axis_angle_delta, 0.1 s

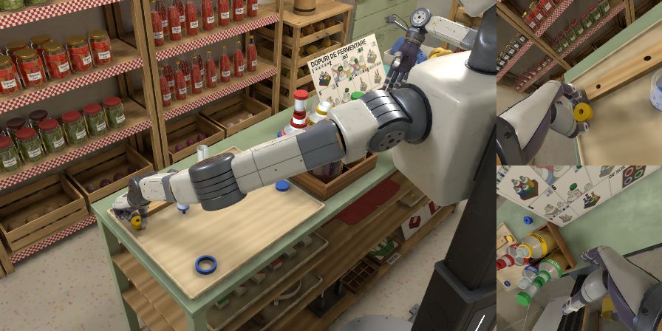R 576 -223 269, -58 75 -33, 37 -13 -92, 96, tips 15 -12 123, 21 106 124, 4 106 125, -13 107 122, -28 104 102. L 453 701 35, 0 0 -100, -90 -44 0, 38, tips 15 -19 125, 24 -72 126, 7 -72 125, -10 -41 66, -21 -39 60. Base. Camera -549 753 963, 74 -30 -61, -37 -93 0

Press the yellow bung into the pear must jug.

right position: 0.0 0.0 0.0
left position: 0.0 0.0 0.0; gripper: 3.3; thumb: 0.0 0.1 0.0; index: 0.0 0.2 0.0; middle: 0.0 0.5 0.1; ring: 0.0 0.0 -0.1; little: 0.0 0.0 0.0
base: 0.0 0.0 0.0
